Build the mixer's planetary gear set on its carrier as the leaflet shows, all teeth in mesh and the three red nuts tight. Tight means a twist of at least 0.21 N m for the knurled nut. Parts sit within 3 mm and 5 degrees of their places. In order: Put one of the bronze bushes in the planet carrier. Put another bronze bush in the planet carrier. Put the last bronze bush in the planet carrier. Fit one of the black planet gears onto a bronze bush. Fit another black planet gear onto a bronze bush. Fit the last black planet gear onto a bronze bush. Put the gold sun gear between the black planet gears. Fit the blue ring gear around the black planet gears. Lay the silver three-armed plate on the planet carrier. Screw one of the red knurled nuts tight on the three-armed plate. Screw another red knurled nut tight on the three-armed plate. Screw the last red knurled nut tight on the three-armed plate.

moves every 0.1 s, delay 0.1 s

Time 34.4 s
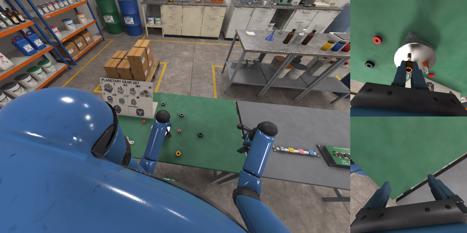C554 R610677322498600508555494583094e576643250 L484678355492595530403500476017e464653268

L500510500
L500507500
hold
hold
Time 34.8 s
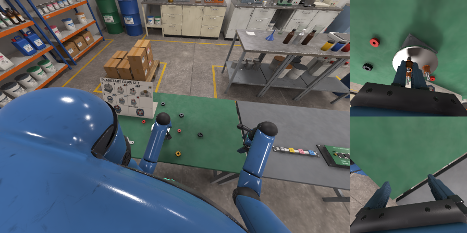C554 R610677322498600508555494583094e576643250 L484682355492595531403500476017e463653266

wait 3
L500499499
hold
hold
L500504500
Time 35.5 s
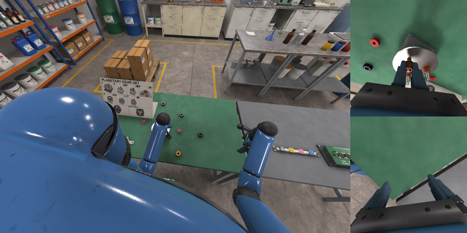C554 R610677322498600508555494583094e576643250 L484682355492595531403500476017e463653266

L500509500
L500511499
L500510499500500500515
L500505500500500500508
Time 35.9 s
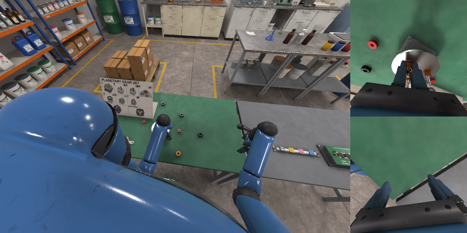C554 R610677322498600508555494583094e576643250 L484686355492595531403500476017e463653265

L500501500
hold
hold
hold
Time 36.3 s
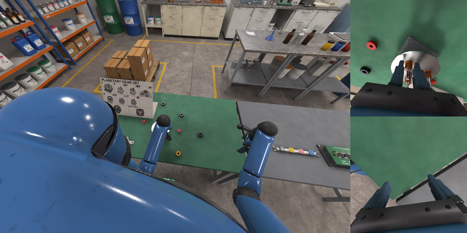C554 R610677322498600508555494583094e576643250 L484687355492595531403500476025e463653264

L500498500
L500489500
L501479501
L503472504500501500500
L507471509499503500535
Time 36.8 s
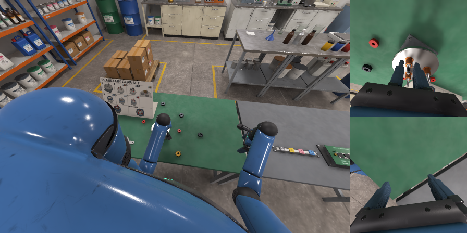C554 R610677322498600508555494583094e576643250 L484682355492595531403500476025e463653266

L512480516499505500500
L517492522500506500500
L523505529500509500500
L527515535499511500500
